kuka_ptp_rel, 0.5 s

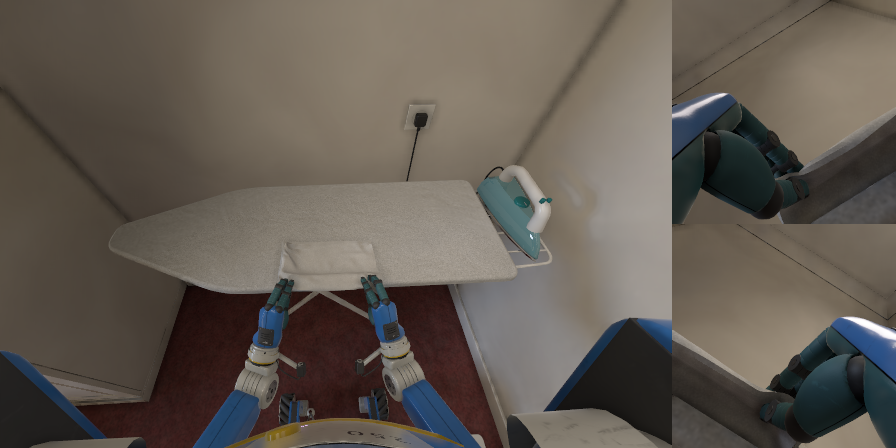R joints -22 12 -29 90 10 58 -10, 417 -91 917, 97 25 -7, 6 2 100, 0, tips 15 33 123, 21 46 124, 3 45 125. L joints -22 12 -29 90 11 58 -10, 417 95 917, 96 -26 -7, -7 2 -100, 0, tips 16 -32 124, 22 -46 124, 6 -46 125. Torso joints 707. Base. Head -3 51. Camera 128 -4 1492, 63 -3 -78, -5 -100 0

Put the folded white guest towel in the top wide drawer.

R: PTP_REL {A1 -4.96, A2 -0.77, A3 3.55, A4 29.23, A5 4.17, A6 -36.79, A7 -5.16}
L: PTP_REL {A1 -4.79, A2 -0.49, A3 4.02, A4 29.32, A5 3.76, A6 -37.15, A7 -4.50}
L: SET_thumb({thumb_x 0.5, thumb_y -5.3, thumb_z -3.0})
L: SET_index({index_x -0.6, index_y 3.7, index_z -2.0})
L: SET_middle({middle_x 0.0, middle_y 1.7, middle_z -1.3})
